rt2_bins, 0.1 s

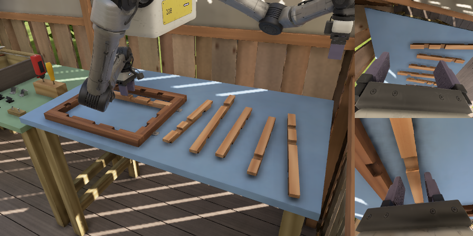R -234 59 907, 0 1 -100, 1 -100 -1, 44. L 583 188 1147, 0 0 -100, 0 -100 0, 94. Camera 559 -871 1465, -42 74 -52, 88 47 -5

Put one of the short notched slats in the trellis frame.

0 139 126 132 128 127 141 137 128 128 128 128 128 128 0
